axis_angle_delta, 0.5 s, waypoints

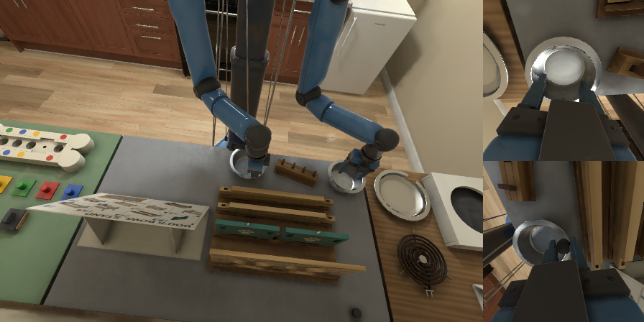R 406 77 108, -6 9 -99, 100 -2 -6, 26. L 342 466 78, 0 0 -100, -24 -97 0, 64. Base. Camera 811 9 833, -52 1 -86, -10 99 8

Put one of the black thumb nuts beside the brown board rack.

right position: 0.3 7.5 -6.6; rotation: -0.67 -0.55 0.50 6.0; gripper: 0.0
left position: 0.0 0.0 0.0; rotation: -0.55 0.83 0.14 0.2
base: 0.0 0.0 0.0
